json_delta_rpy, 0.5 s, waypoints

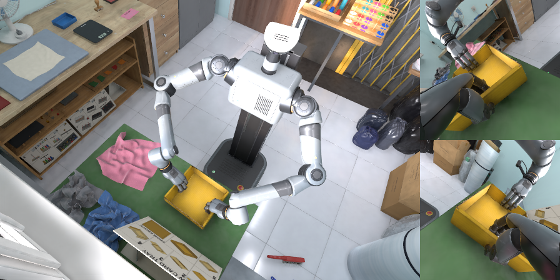R 549 -142 25, -1 -2 -100, 5 100 -2, 19, tips 18 41 120, 26 76 125, 6 77 125, -15 78 121. L 565 103 24, 1 2 -100, 9 100 2, 12, tips 18 -46 119, 26 -75 125, 6 -75 125, -15 -74 121. Base. Camera 959 192 1274, -49 -23 -84, -53 84 8

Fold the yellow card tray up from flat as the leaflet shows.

{"right": {"position": {"x": -1.0, "y": -19.9, "z": -0.7}, "rotation": {"roll": 0.9, "pitch": -0.3, "yaw": 0.2}, "grip": 0.00, "thumb": {"thumb_x": 1.5, "thumb_y": 13.5, "thumb_z": -5.7}, "index": {"index_x": -1.4, "index_y": -17.1, "index_z": -3.4}, "middle": {"middle_x": 0.0, "middle_y": -9.7, "middle_z": -2.7}, "ring": {"ring_x": 0.0, "ring_y": -3.6, "ring_z": -1.0}}, "left": {"position": {"x": 2.0, "y": 20.1, "z": -0.3}, "rotation": {"roll": -0.8, "pitch": 0.1, "yaw": 0.1}, "grip": 0.00, "thumb": {"thumb_x": 2.4, "thumb_y": -16.2, "thumb_z": -7.5}, "index": {"index_x": -2.0, "index_y": 19.8, "index_z": -4.6}, "middle": {"middle_x": 0.0, "middle_y": 11.6, "middle_z": -3.0}, "ring": {"ring_x": 0.0, "ring_y": 4.6, "ring_z": -0.3}}}
